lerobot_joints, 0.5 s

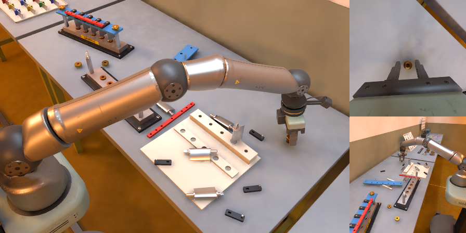R joints 22 68 -8 42 3 59 20, 725 -335 29, 15 -15 -98, -71 -70 0, 40. Torso joints 530. Camera 24 -569 782, 46 52 -72, 75 -66 -1
{"j1.pos": 22.2, "j2.pos": 67.8, "j3.pos": -7.5, "j4.pos": 41.7, "j5.pos": 2.9, "j6.pos": 59.4, "j7.pos": 19.6, "grip.pos": 36, "t1.pos": 530.3}

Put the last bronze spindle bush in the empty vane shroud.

{"j1.pos": 22.2, "j2.pos": 67.8, "j3.pos": -7.5, "j4.pos": 41.6, "j5.pos": 2.9, "j6.pos": 59.5, "j7.pos": 19.6, "grip.pos": 0, "t1.pos": 530.3}
